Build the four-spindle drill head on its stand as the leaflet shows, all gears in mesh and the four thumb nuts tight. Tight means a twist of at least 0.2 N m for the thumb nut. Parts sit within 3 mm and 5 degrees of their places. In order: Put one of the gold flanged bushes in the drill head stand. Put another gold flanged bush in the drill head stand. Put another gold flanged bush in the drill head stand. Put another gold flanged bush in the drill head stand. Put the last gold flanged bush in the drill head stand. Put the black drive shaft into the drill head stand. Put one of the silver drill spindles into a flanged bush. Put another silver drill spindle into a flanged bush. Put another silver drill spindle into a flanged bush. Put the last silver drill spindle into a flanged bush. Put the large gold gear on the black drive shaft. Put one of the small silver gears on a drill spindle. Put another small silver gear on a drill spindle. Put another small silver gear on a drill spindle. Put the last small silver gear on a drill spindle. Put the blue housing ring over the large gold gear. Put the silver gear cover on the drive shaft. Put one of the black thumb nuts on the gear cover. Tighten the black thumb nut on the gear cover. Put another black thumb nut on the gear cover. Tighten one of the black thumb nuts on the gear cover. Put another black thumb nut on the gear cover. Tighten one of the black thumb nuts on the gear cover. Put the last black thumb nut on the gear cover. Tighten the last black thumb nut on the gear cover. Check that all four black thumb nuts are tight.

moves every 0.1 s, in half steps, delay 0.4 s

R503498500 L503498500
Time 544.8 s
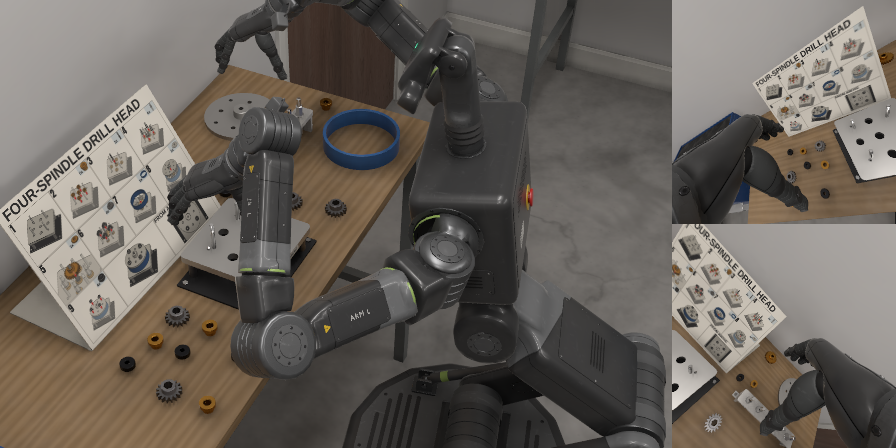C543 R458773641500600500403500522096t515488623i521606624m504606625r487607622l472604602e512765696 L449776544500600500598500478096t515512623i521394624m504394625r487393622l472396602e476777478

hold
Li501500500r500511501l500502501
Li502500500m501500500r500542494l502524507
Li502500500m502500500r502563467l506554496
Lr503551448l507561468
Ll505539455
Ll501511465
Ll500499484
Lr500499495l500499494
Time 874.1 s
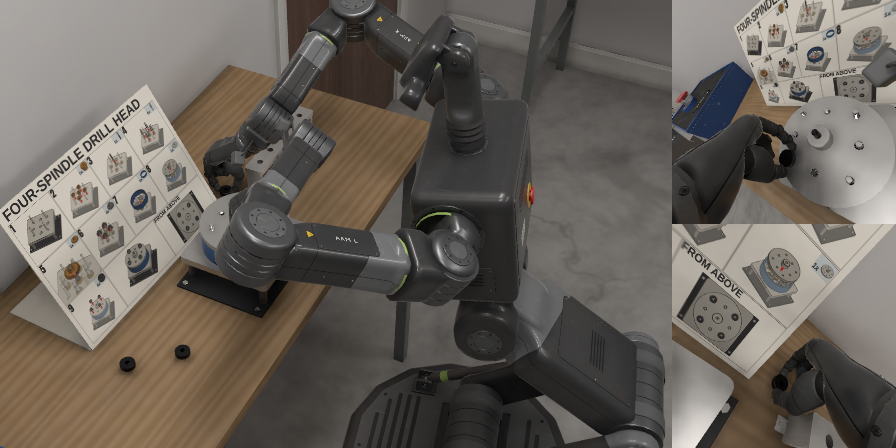C543 R440844638500600500408500539011t515529624i515565626m506545563r490543556l478541551e506772692 L460817574500600500595500530005t498467625i531439626m507456570r490458561l478459556e469755506

Lt506494499i497506499
Lt502489498i501512498
Lt500488498i501512498
Lt497489498i501511498
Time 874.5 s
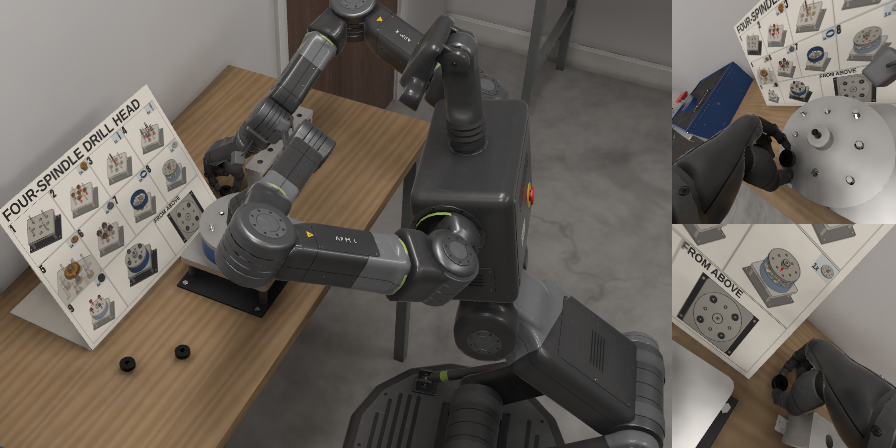C543 R440844638500600500408500539011t515529624i515565626m506545563r490543556l478541551e506772692 L460817574500600500595500530017t511475625i519431626m507456570r490458561l478459556e469755506

Li502511498
Lt497489497i504511497
Lt496488498i505512497
Lt495487498i505512497
Lt495486498i504513497
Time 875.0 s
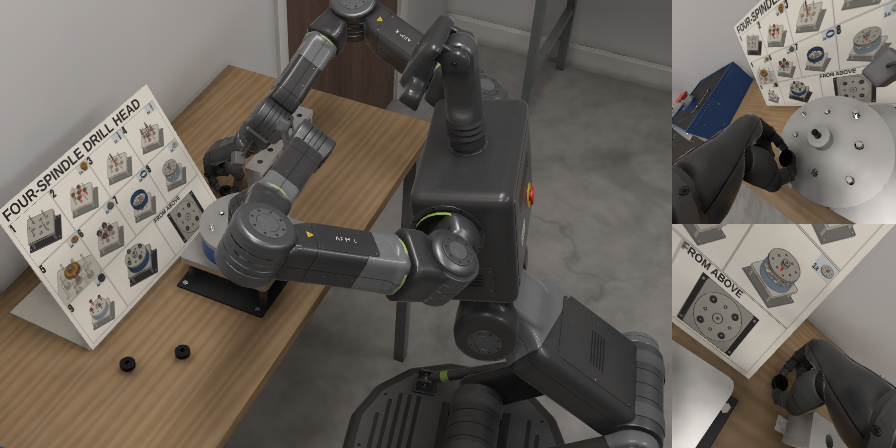C543 R440844638500600500408500539011t515529624i515565626m506545563r490543556l478541551e506772692 L460817574500600500595500530012t515472624i515435625m507456570r490458561l478459556e469755506

Lt496485498i503513497
Lt499485498i502514497
hold
Lt496499499i503501499
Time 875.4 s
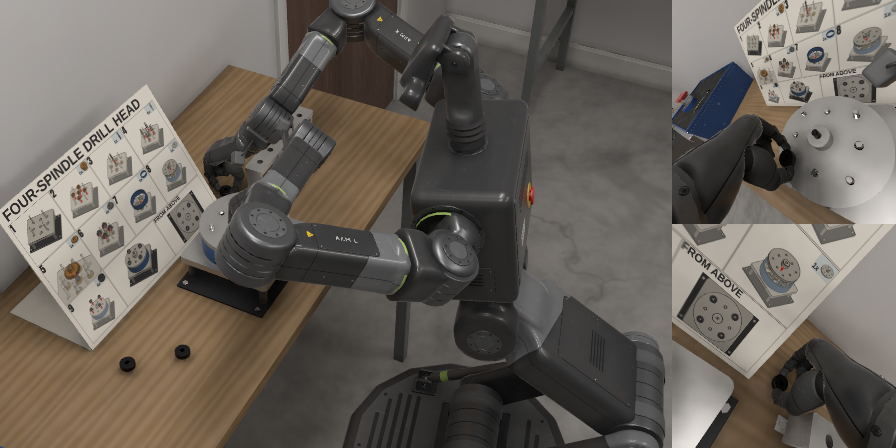C543 R440844638500600500408500539011t515529624i515565626m506545563r490543556l478541551e506772692 L460817574500600500595500530011t510471625i521436626m507456570r490458561l478459556e469755506

Lt495502500i504498500
Lt497503500i502496500
Lt504506500i497493500
Lt512508500i489492500
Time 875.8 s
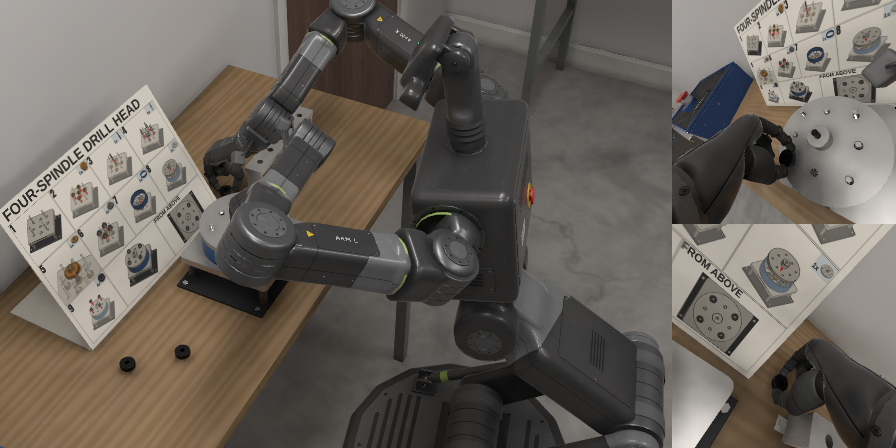C543 R440844638500600500408500539011t515529624i515565626m506545563r490543556l478541551e506772692 L460817574500600500595500530002t502466624i528441626m507456570r490458561l478459556e469755506

Lt516508500i485493500
Lt513504500i488497500
Lt507497499i494504499
Lt503490498i499510498
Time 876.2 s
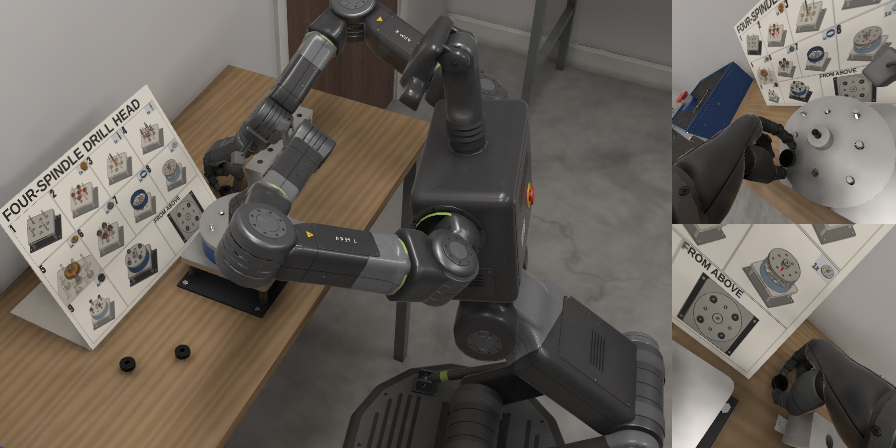C543 R440844638500600500408500539011t515529624i515565626m506545563r490543556l478541551e506772692 L460817574500600500595500530007t499468624i530437625m507456570r490458561l478459556e469755506

Lt501487498i501513498
Lt498489498i502511498
hold
Lt497489497i503511497
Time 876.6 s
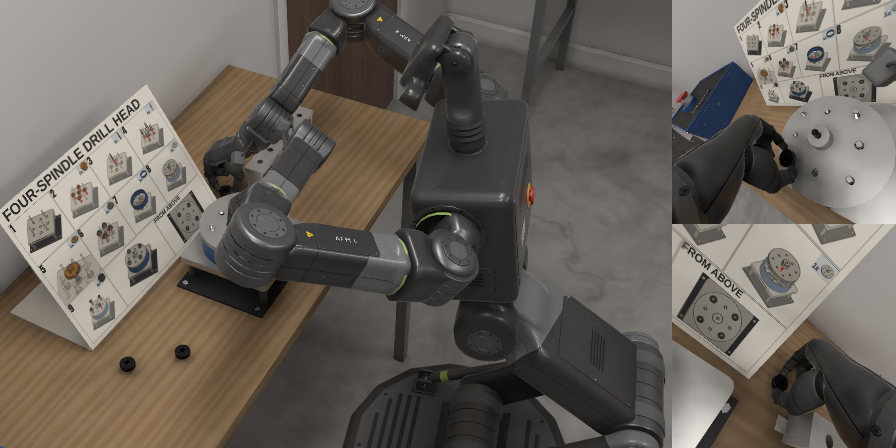C543 R440844638500600500408500539011t515529624i515565626m506545563r490543556l478541551e506772692 L460817574500600500595500530016t515474624i515432625m507456570r490458561l478459556e469755506

Lt496488497i504512497
Lt495487498i505512497
Lt495486498i505513497
Lt496485498i504514497
Lt499485498i503513497
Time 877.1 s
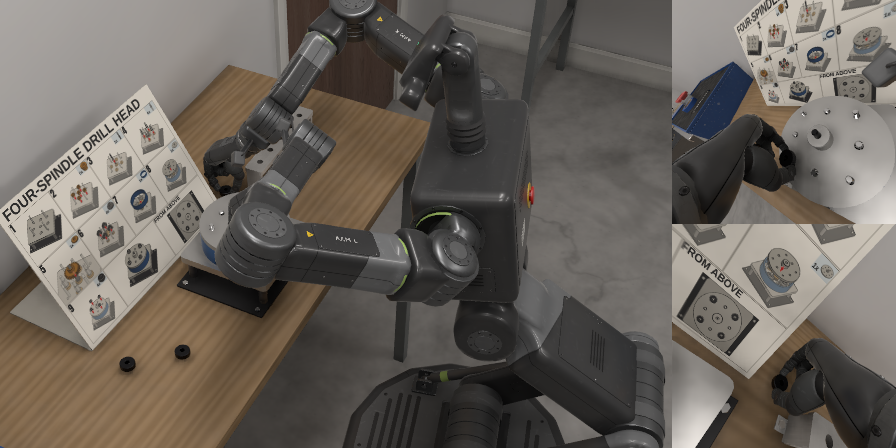C543 R440844638500600500408500539011t515529624i515565626m506545563r490543556l478541551e506772692 L460817574500600500595500530012t514472624i516435625m507456570r490458561l478459556e469755506

Lt501486498i501513496
Rt501509498i502490497 Lt497498500i503502500
Lt495501500i503499500
Lt496502500i503497500
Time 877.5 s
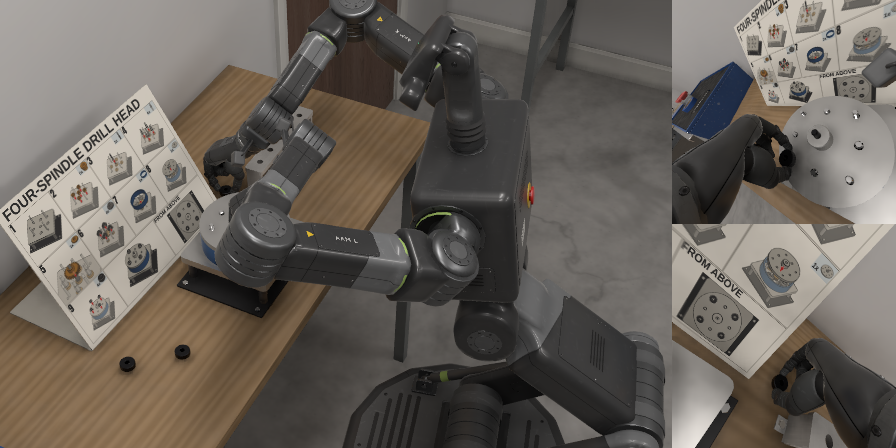C543 R440844638500600500408500539011t515529624i515565626m506545563r490543556l478541551e506772692 L460817574500600500595500530007t505469625i524438626m507456570r490458561l478459556e469755506

Lt501505500i499495500
Lt509508500i492492500
Lt515509500i485492500
Lt515506500i486495500
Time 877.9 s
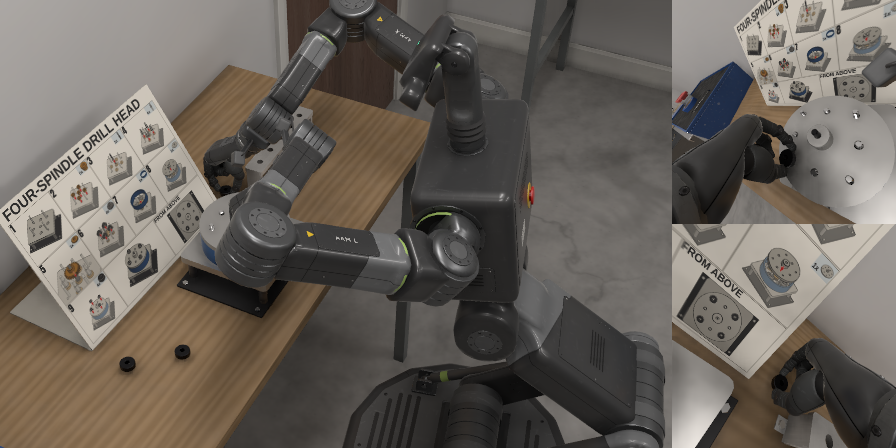C543 R440844638500600500408500539011t515528624i515565625m506545563r490543556l478541551e506772692 L460817574500600500595500530003t499466625i530441626m507456570r490458561l478459556e469755506

Lt510500499i492501499
Lt505493498i498508498
Lt501488498i501512498
Lt498489498i501512498
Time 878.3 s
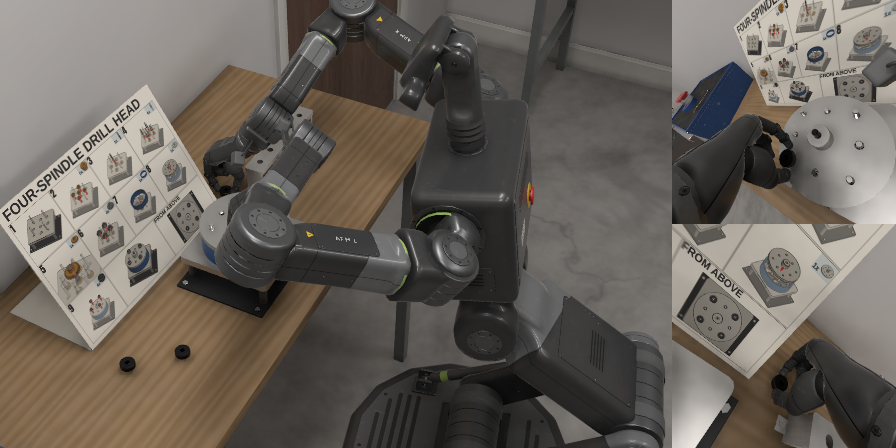C543 R440844638500600500408500539011t515528624i516565625m506545563r490543556l478541551e506772692 L460817574500600500595500530014t506473625i523432626m507456570r490458561l478459556e469755506

hold
Lt497489497i503511497
Lt496489497i504511497
Lt495488498i505512497
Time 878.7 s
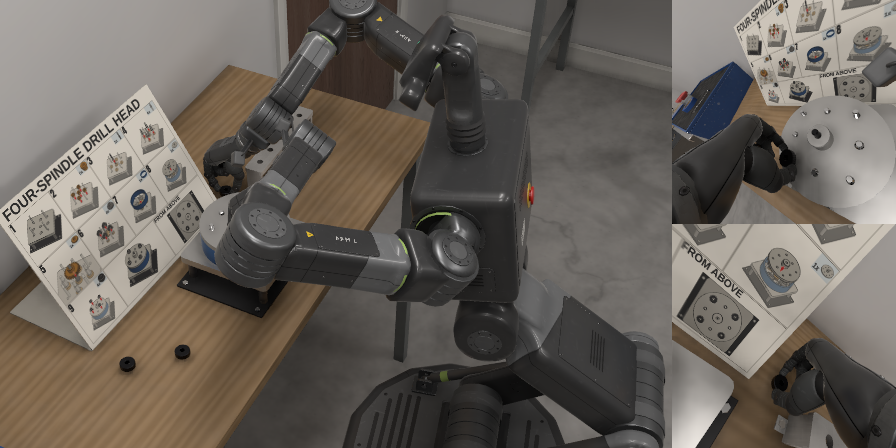C543 R440844638500600500408500539011t515528624i516565625m506545563r490543556l478541551e506772692 L460817574500600500595500530012t516472624i515435625m507456570r490458561l478459556e469755506

Lt495487498i505512497
Lt496486498i504513497
Lt498485498i503513497
Lt499486498i501513497
Lt496496500i504503500
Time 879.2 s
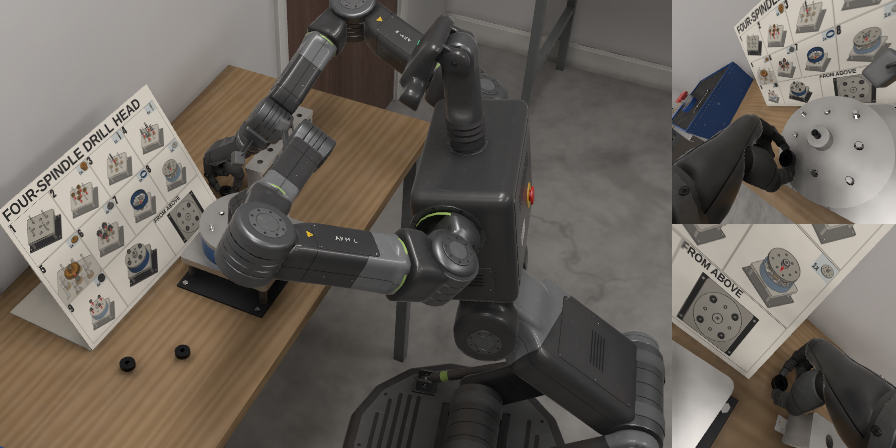C543 R440844638500600500408500539011t515528624i516565625m506545563r490543556l478541551e506772692 L460817574500600500595500530011t511471624i519435625m507456570r490458561l478459556e469755506

Lt495499500i504500500
Lt495501500i504498500
L502500499t498503500i501497500
Lt506507500i495493500
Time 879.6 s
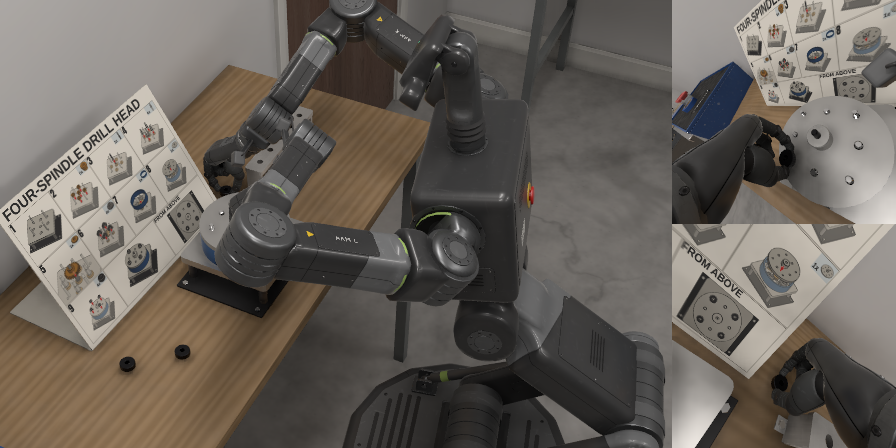C543 R440844638500600500408500539011t515528624i516565625m506545563r490543556l478541551e506772692 L460817574500600500595500530004t503467624i527440625m507456570r490458561l478459556e469755506

Lt514509500i488492500
Lt517507499i485493499
Rt503510498 Lt512503499i489498499
Lt506496499i495505499
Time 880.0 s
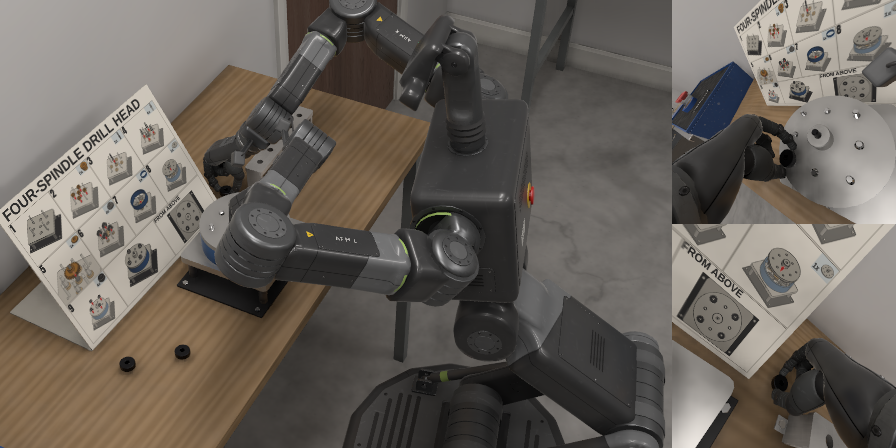C543 R440844638500600500408500539011t515528624i516565625m506545563r490543556l478541551e506772692 L460817574500600500595500530006t497467625i531439626m507456570r490458561l478459556e469755506

Lt502490499i500511499
Lt501487498i502513498
Lt498489498
Lt497490497i502511497
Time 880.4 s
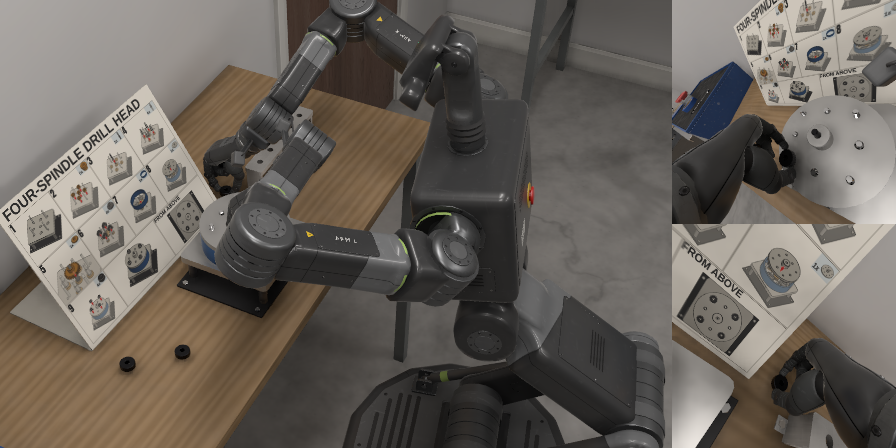C543 R440844638500600500408500539011t515528624i516565625m506545563r490543556l478541551e506772692 L460817574500600500595500530017t514475624i516430625m507456570r490458561l478459556e469755506

Rt500510497 Lt496489497i503511497
Lt496488497i504512497
Lt495487498i505512497
Lt496486498i505513497
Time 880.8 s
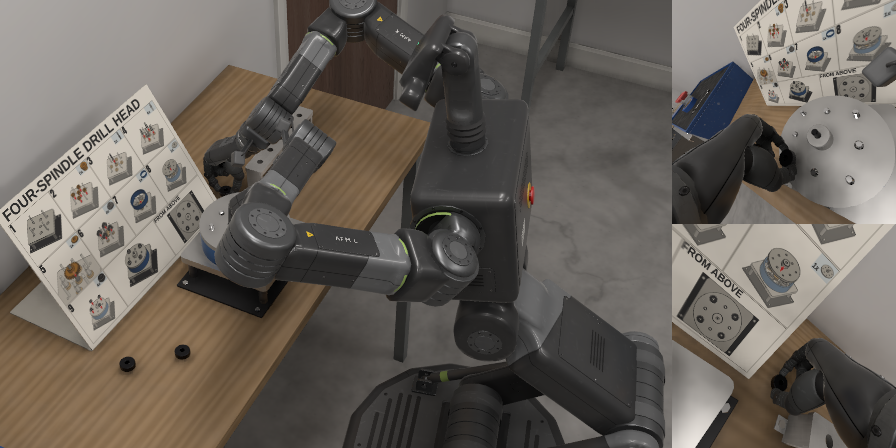C543 R440844638500600500408500539011t516528624i516565625m506545563r490543556l478541551e506772692 L460817574500600500595500530012t515472624i516435625m507456570r490458561l478459556e469755506

Lt497485498i504513497
Lt499485498i502513497
Lt501486498i500513497
Lt496498500i503501500
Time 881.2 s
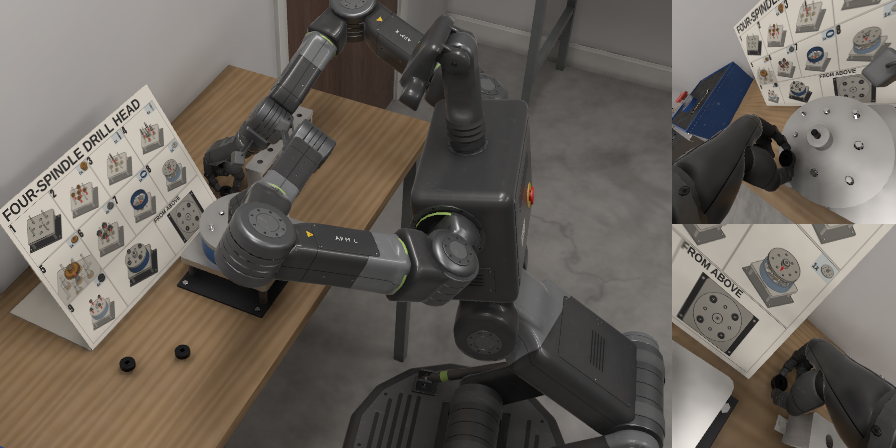C543 R440844638500600500408500539011t516528624i516565625m506545563r490543556l478541551e506772692 L460817574500600500595500530010t509471624i521436625m507456570r490458561l478459556e469755506

Lt495501500i504498500
Lt496503500i503496500
Lt502506500i498494500
Lt510508500i490492500
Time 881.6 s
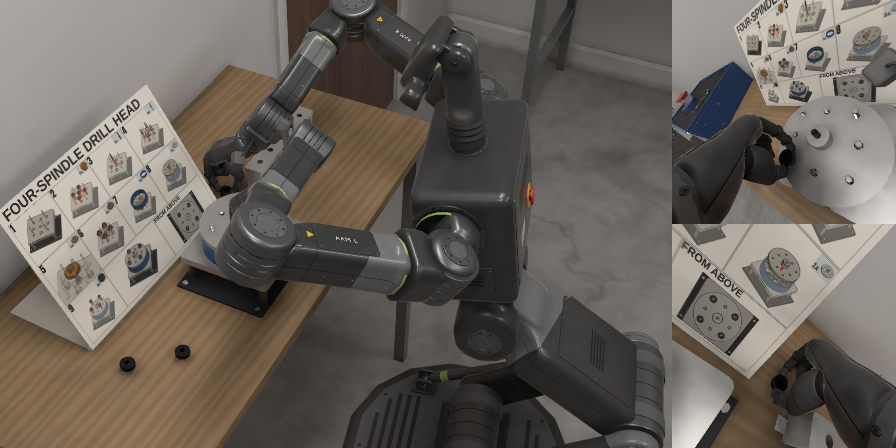C543 R440844638500600500408500539011t516528624i516565625m506545563r490543556l478541551e506772692 L460817574500600500595500530002t501466624i529441625m507456570r490458561l478459556e469755506

Lt516508500i485493500
Lt515504500i487497500
Lt509499499i493502499
Lt503492498i498509498
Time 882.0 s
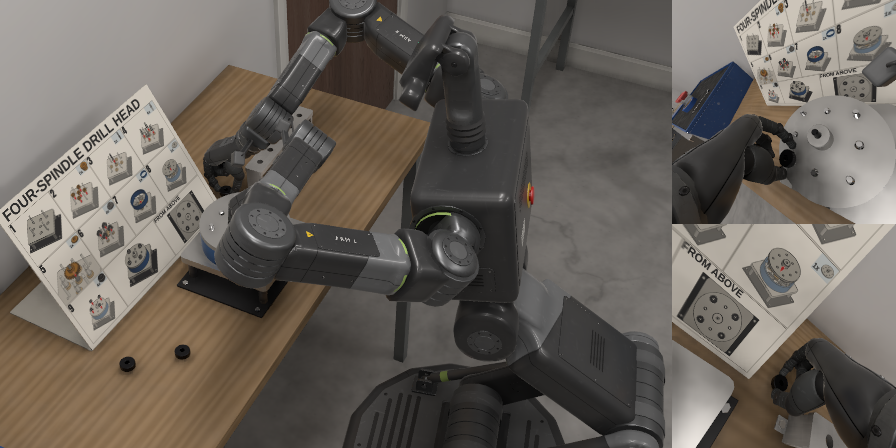C543 R440844638500600500408500539011t515528624i516565625m506545563r490543556l478541551e506772692 L460817574500600500595500530009t500470625i530436625m507456570r490458561l478459556e469755506

Lt501488498i501512498
Lt498489498i502512498
hold
Lt497489497i503511497
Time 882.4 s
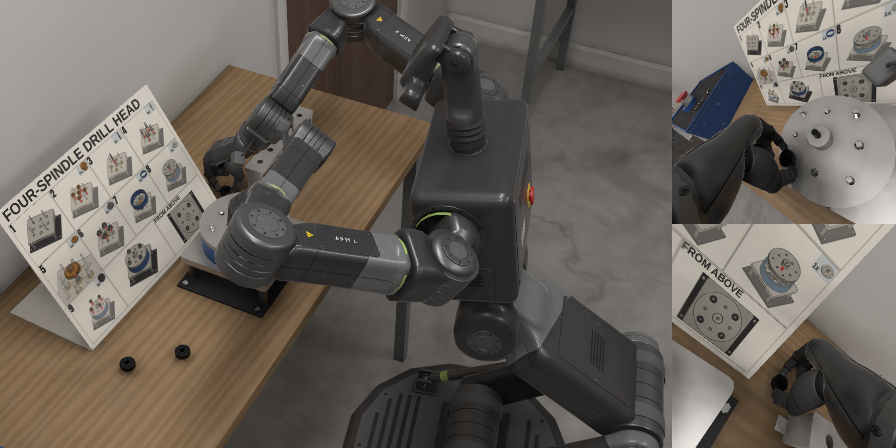C543 R440844638500600500408500539011t515528624i516565625m506545563r490543556l478541551e506772692 L460817574500600500595500530015t516474624i515432625m507456570r490458561l478459556e469755506

Lt496488498i504511497
Lt495487498i505512497
Lt495486498i505512497
Lt496486498i503513497
Lt498486498i502513497
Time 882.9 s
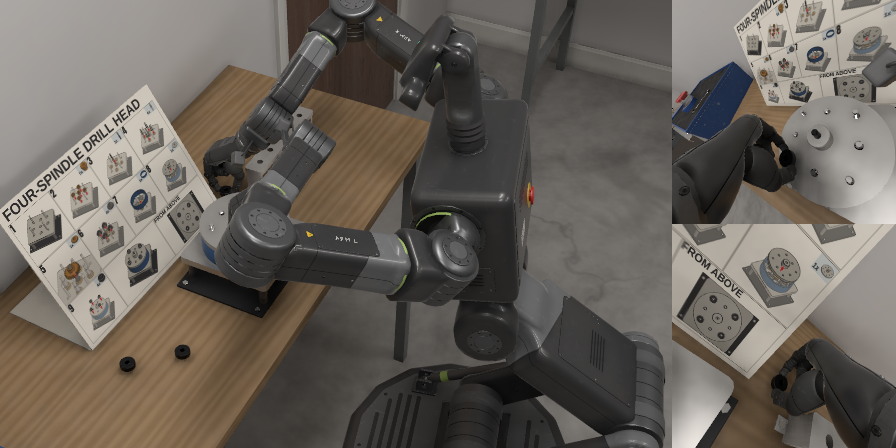C543 R440844638500600500408500539011t515528624i516565625m506545563r490543556l478541551e506772692 L460817574500600500595500530012t514472624i516435625m507456570r490458561l478459556e469755506

Lt500486498i500513497
Lt496497500i503503500
Lt495500500i504500500
Lt495501499i504498499
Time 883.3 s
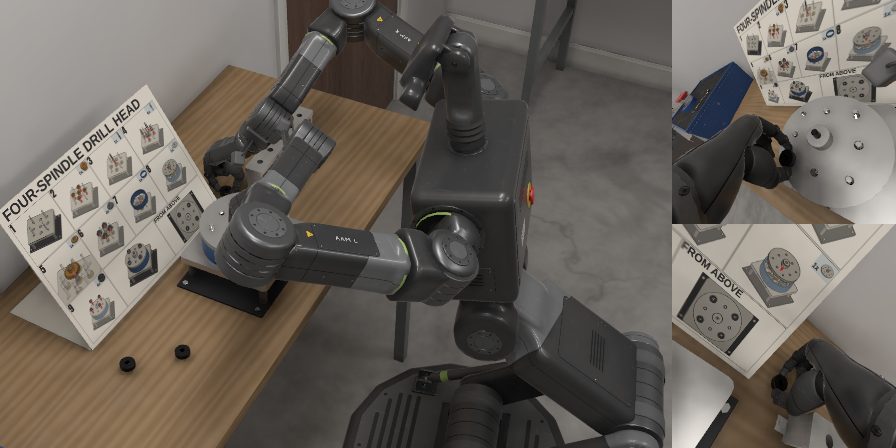C543 R440844638500600500408500539011t515528624i516565625m506545563r490543556l478541551e506772692 L460817574500600500595500530008t506469625i524437625m507456570r490458561l478459556e469755506

Lt500504499i501496499
Lt507508500i494492500
Lt515509500i487492500
Lt516507500i485494500
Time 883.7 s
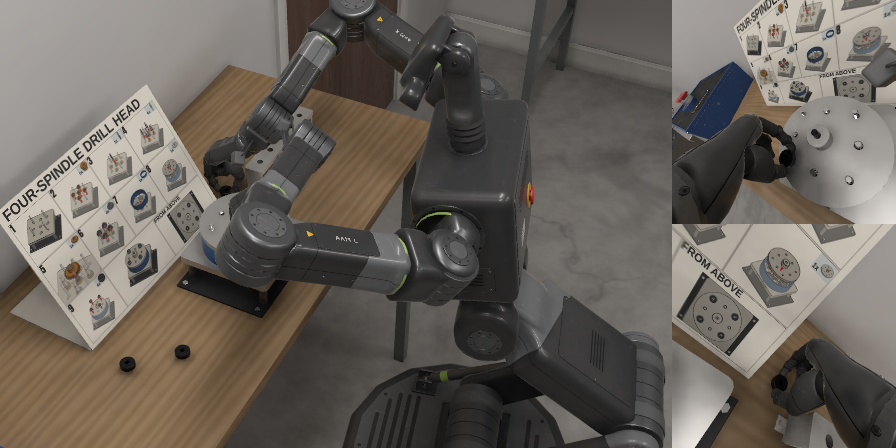C543 R440844638500600500408500539011t515528624i516565625m506545563r490543556l478541551e506772692 L460817574500600500595500530004t499467625i529440626m507456570r490458561l478459556e469755506

Lt511501500i490500500
Lt505494499i496506499
Lt502488498i501512498
Lt501488498i502512498
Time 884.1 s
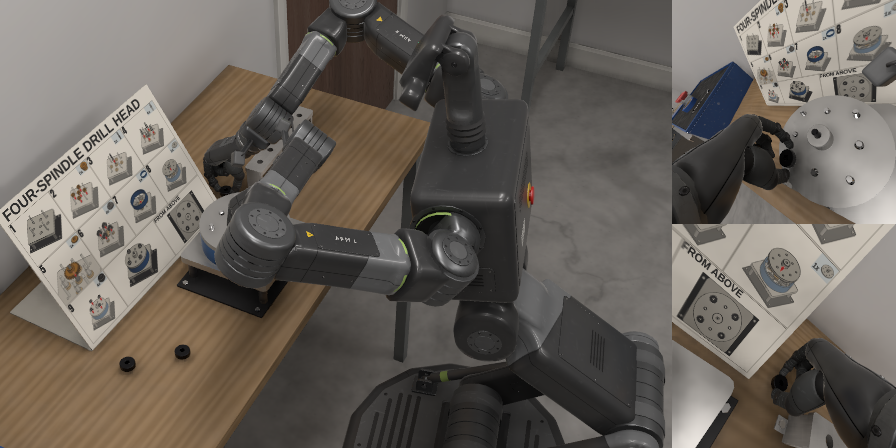C543 R440844638500600500408500539011t515528624i516565625m506545563r490543556l478541551e506772692 L460817574500600500595500530014t505473624i525433625m507456570r490458561l478459556e469755506

Lt498489498i502511498
Lt497489498
Lt496489497i503511497
Lt496488497i505512497
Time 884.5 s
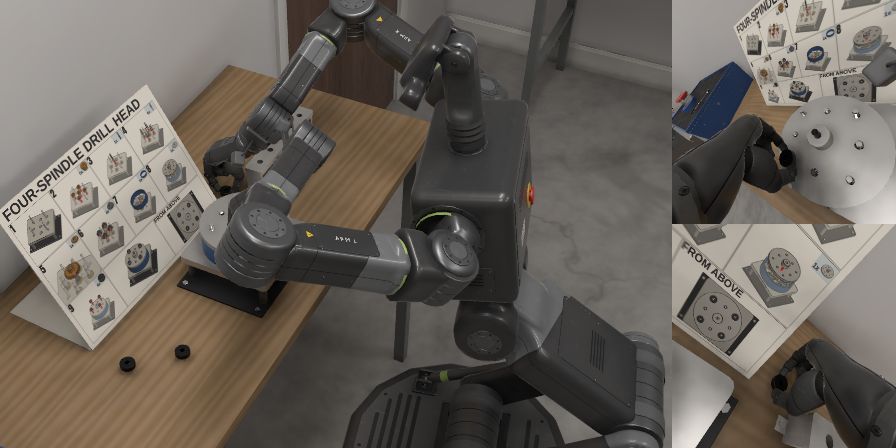C543 R440844638500600500408500539011t515528624i516565625m506545563r490543556l478541551e506772692 L460817574500600500595500530012t516472624i515434625m507456570r490458561l478459556e469755506

Lt495487498i505512497
Lt496486498i505513497
Lt497485498i503514497
Lt499485498i502513497
Li499512496
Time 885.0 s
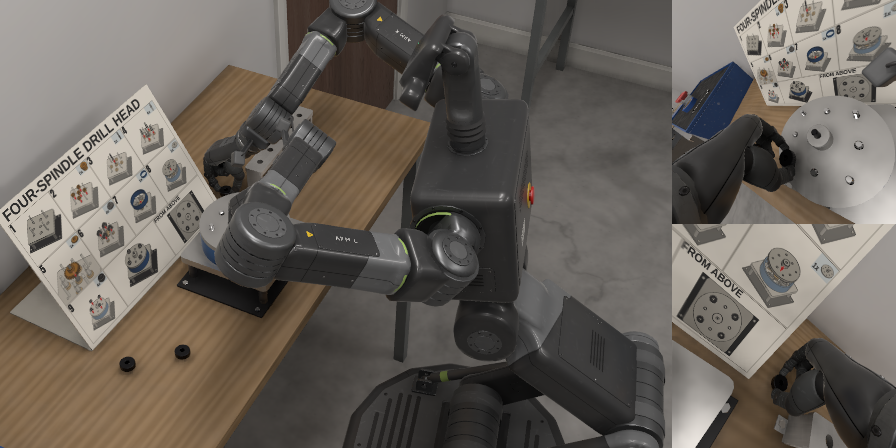C543 R440844638500600500408500539011t515528624i516565625m506545563r490543556l478541551e506772692 L460817574500600500595500530011t512471624i518435626m507456570r490458561l478459556e469755506

Lt496499500i503501500
Lt495502500i504498500
Lt497503500i503496500
Lt504506500i497493500
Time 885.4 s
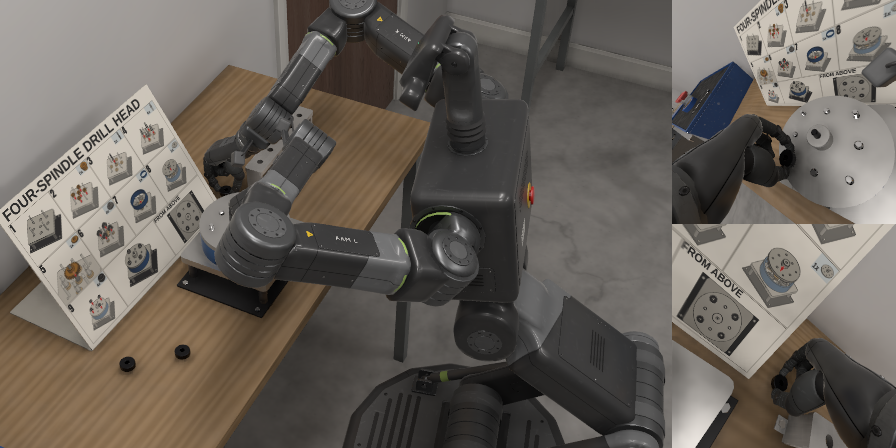C543 R440844638500600500408500539011t515528624i516565625m506545563r490543556l478541551e506772692 L460817574500600500595500530004t503467624i527440626m507456570r490458561l478459556e469755506

Lt512508500i489492500
Lt516508500i484493500
Lt513504499i488498499
Lt507497499i494504499
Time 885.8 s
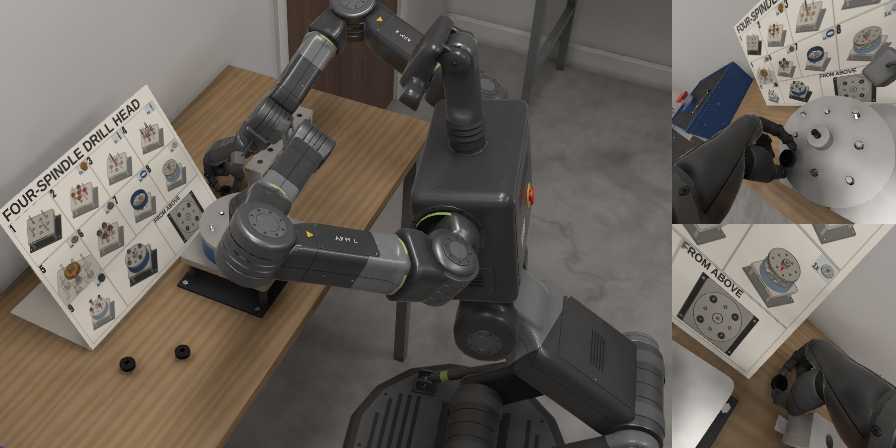C543 R440844638500600500408500539011t515528624i516565625m506545563r490543556l478541551e506772692 L460817574500600500595500530005t498467624i531439625m507456570r490458561l478459556e469755506

Lt503490498i500510498
Lt501487498i501512498
Lt499489498i502511498
Lt498490498i502511498
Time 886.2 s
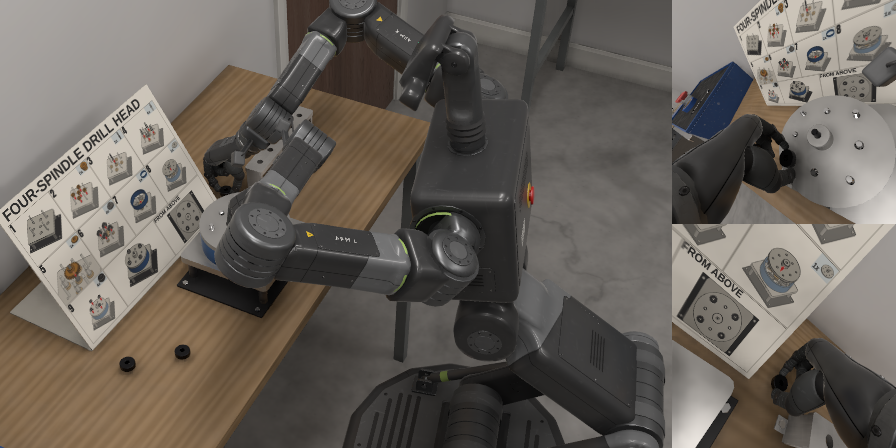C543 R440844638500600500408500539011t515528624i516565625m506545563r490543556l478541551e506772692 L460817574500600500595500530017t513475624i516431625m507456570r490458561l478459556e469755506

Lt497489497i503511497
Lt496488497i504511497
Lt495487498i505512497
Lt495486498i505513497
Lt496485498i504513497
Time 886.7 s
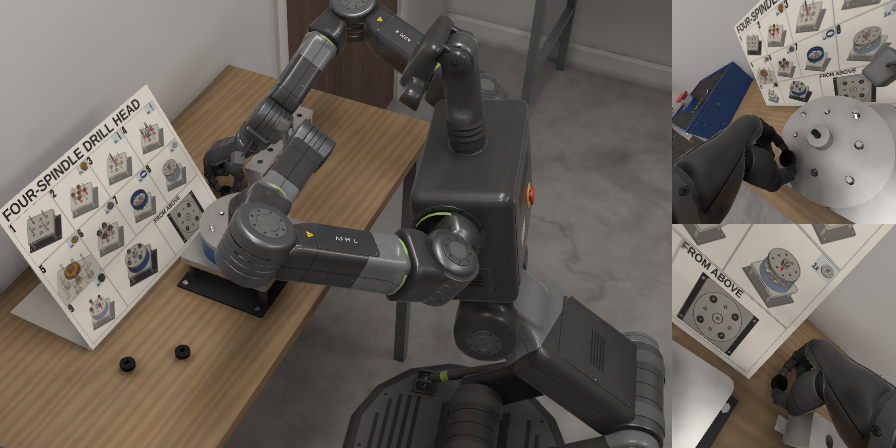C543 R440844638500600500408500539011t515528624i516565625m506545563r490543556l478541551e506772692 L460817574500600500595500530012t515472624i516435625m507456570r490458561l478459556e469755506

Lt498485498i502513497
Li500513497
Lt496498500i503502500
Lt495501500i504499500
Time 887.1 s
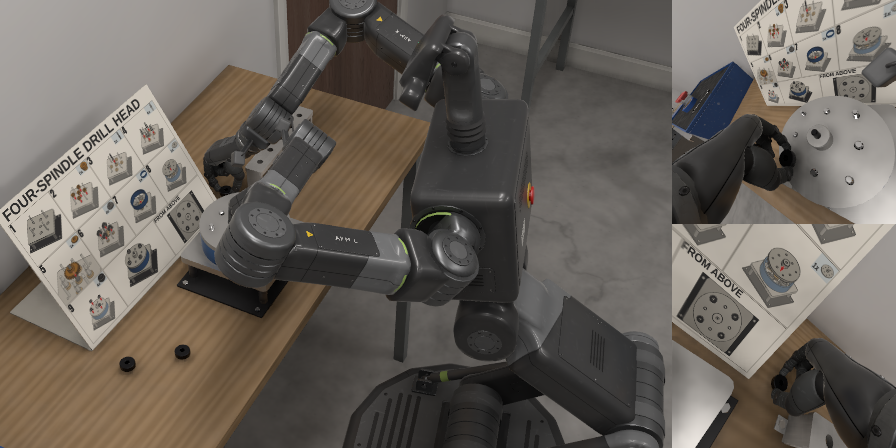C543 R440844638500600500408500539011t515528624i516565625m506545563r490543556l478541551e506772692 L460817574500600500595500530009t508470624i522436625m507456570r490458561l478459556e469755506

Lt496502500i504497500
Lt501505500i499495500
Lt509508500i492492500
Lt515508500i485492500
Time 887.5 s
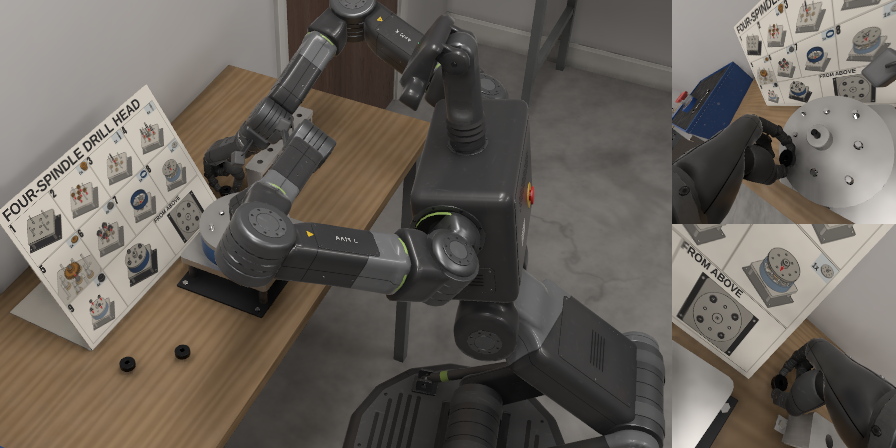C543 R440844638500600500408500539011t515528624i516565625m506545563r490543556l478541551e506772692 L460817574500600500595500530003t501466624i528441626m507456570r490458561l478459556e469755506

Lt515506500i486495500
Lt510500499i492501499
Lt505493498i498508498
Lt502488498i501513498
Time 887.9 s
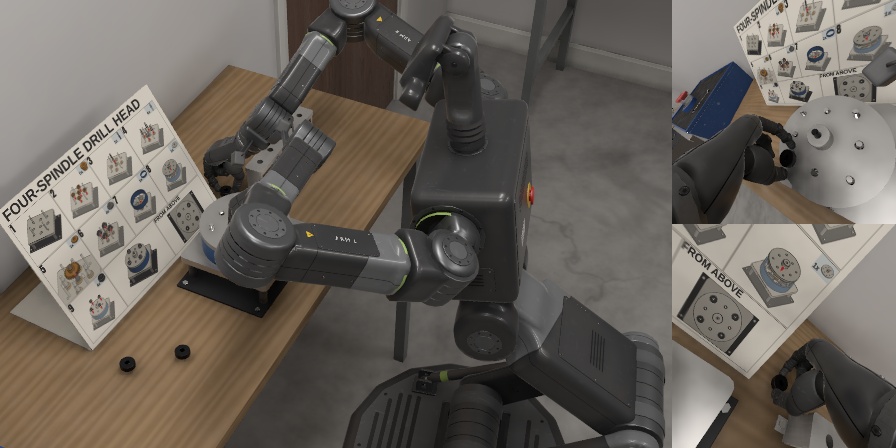C543 R440844638500600500408500539011t515528624i516565625m506545563r490543556l478541551e506772692 L460817574500600500595500530010t501470625i528435626m507456570r490458561l478459556e469755506

Lt498489498i501512498
hold
Lt497489497i502511497
Li503511497
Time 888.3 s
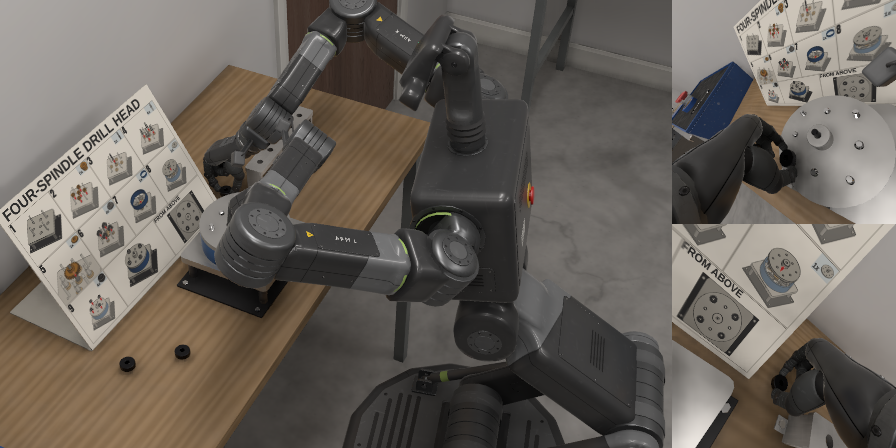C543 R440844638500600500408500539011t515528624i516565625m506545563r490543556l478541551e506772692 L460817574500600500595500530014t516473624i515433625m507456570r490458561l478459556e469755506

Lt497488498i505511497
Lt496488498i505512497
Lt496487498i504512497
Lt497487498i503512497
Lt499487498i502512497
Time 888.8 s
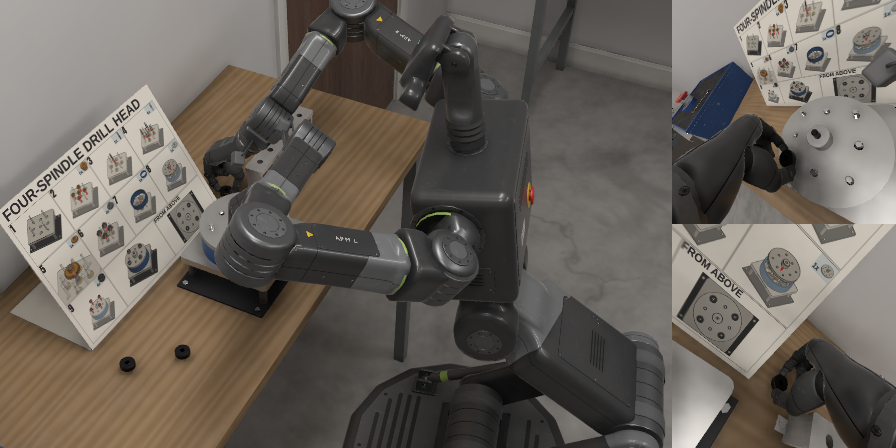C543 R440844638500600500408500539011t515528624i516565625m506545563r490543556l478541551e506772692 L460817574500600500595500530012t513472624i516435625m507456570r490458561l478459556e469755506

Lt497498500i503502500
Lt497501500i503499500
Lt497503500i503497500
L502500499t499504500i500496500
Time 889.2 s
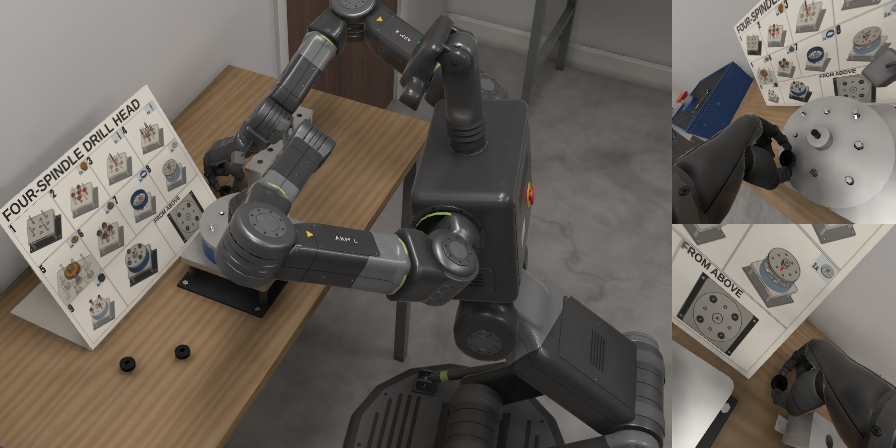C543 R440844638500600500408500539011t515528624i516565625m506545563r490543556l478541551e506772692 L460817574500600500595500530009t507470624i523437625m507456570r490458561l478459556e469755506

Lt504505500i495495500
Lt510505500i490495500
Lt513504500i488497500
Lt510500499i492500499
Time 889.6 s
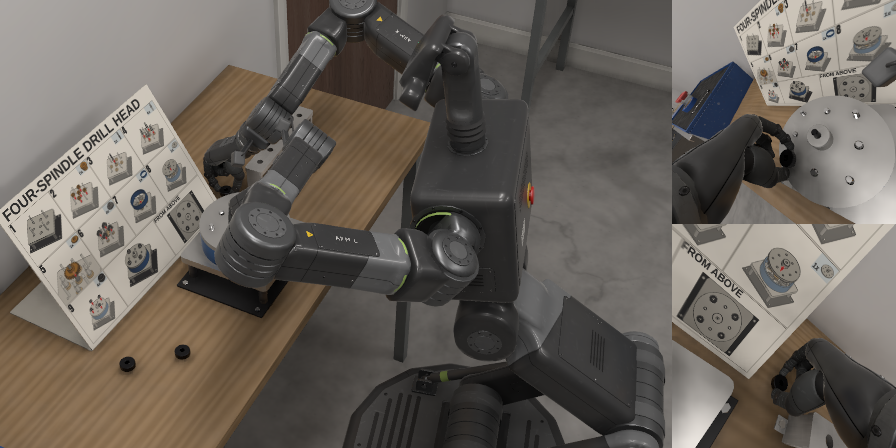C543 R440844638500600500408500539011t515528624i516565625m506545563r490543556l478541551e506772692 L460817574500600500595500530009t502470625i528437625m507456570r490458561l478459556e469755506

Lt505495499i497506499
Lt502489498i501511498
Lt501488498i502512498
Lt498490498i502511498
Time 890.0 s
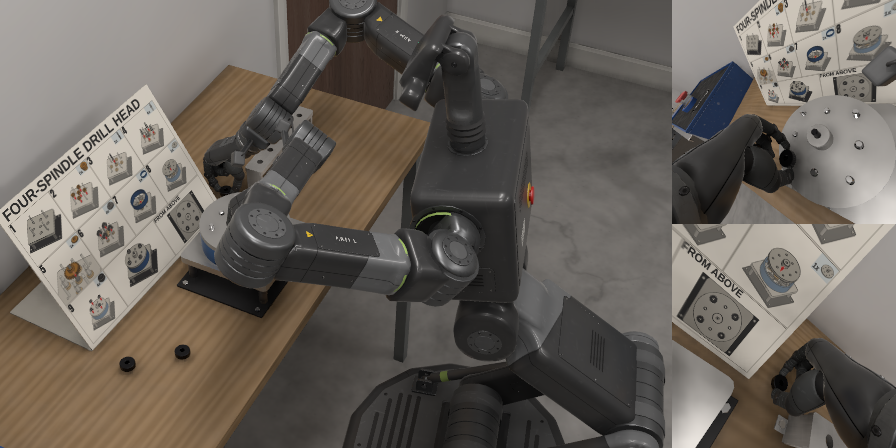C543 R440844638500600500408500539011t515528624i516565625m506545563r490543556l478541551e506772692 L460817574500600500595500530017t511475625i518431626m507456570r490458561l478459556e469755506

hold
Lt497490498
hold
hold
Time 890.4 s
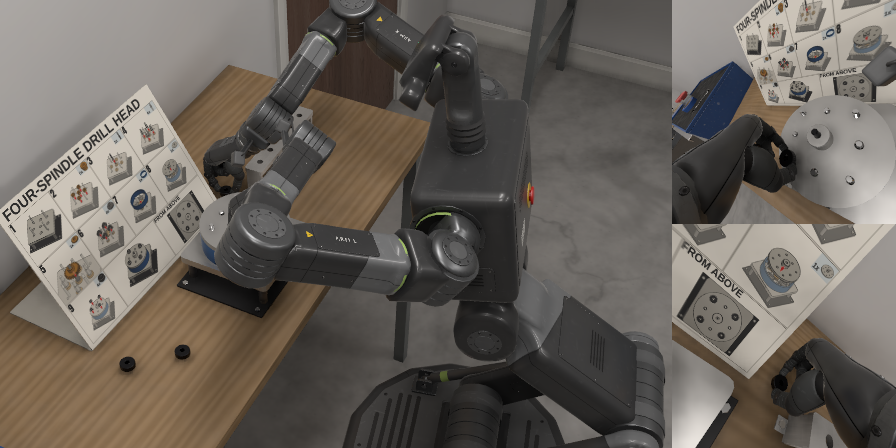C543 R440844638500600500408500539011t515528624i516565625m506545563r490543556l478541551e506772692 L460817574500600500595500530012t516472624i515435625m507456570r490458561l478459556e469755506

Lt498490497i502510497
Lt498489497
Li502511497
hold
